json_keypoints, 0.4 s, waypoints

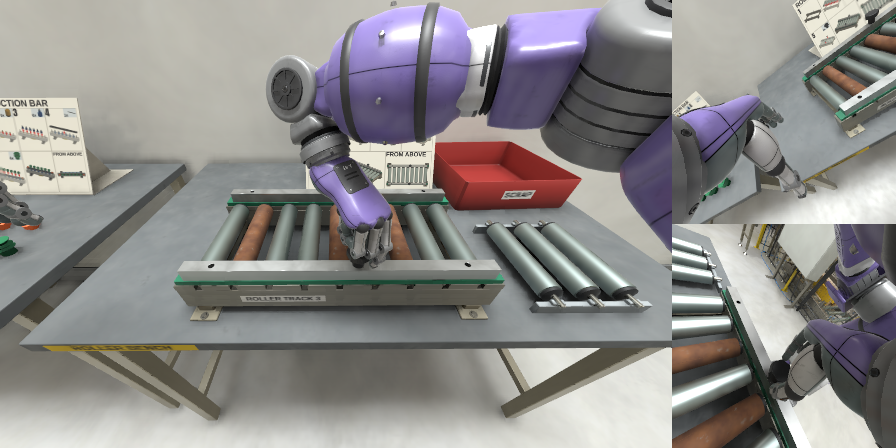R 447 -36 954, 0 0 -100, -78 -63 0, 28, tips 15 17 124, 15 76 126, 7 44 74, -10 40 66. L 366 386 1031, 0 0 -100, -100 0 0, 96, tips 15 12 123, 21 -106 124, 4 -106 125, -13 -107 122. Base. Head 0 39. Camera 203 0 1199, 78 0 -63, 0 -100 0
{"right": {"points": [446.9, -36.8, 1073.7, 465.3, -21.2, 953.7, 428.0, -51.3, 953.7], "thumb": [15.4, 17.1, 124.3], "index": [15.3, 76.2, 125.6], "middle": [6.6, 43.9, 73.7], "ring": [-9.9, 40.1, 66.0]}, "left": {"points": [366.2, 385.8, 1151.4, 308.2, 385.9, 1031.4, 424.2, 385.8, 1031.4], "thumb": [15.0, 12.0, 123.1], "index": [21.1, -105.7, 124.2], "middle": [4.0, -106.2, 125.3], "ring": [-12.6, -106.9, 121.5]}, "base": [0.0, 0.0, 0.000], "head": [0.001, 0.678]}

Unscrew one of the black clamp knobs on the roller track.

{"right": {"points": [446.9, -36.8, 1073.7, 456.5, -28.2, 953.7, 436.7, -44.2, 953.7], "thumb": [15.4, 31.6, 122.5], "index": [16.1, 60.2, 123.0], "middle": [6.6, 43.9, 70.7], "ring": [-9.9, 40.1, 63.0]}, "base": [0.0, -0.1, 0.000]}
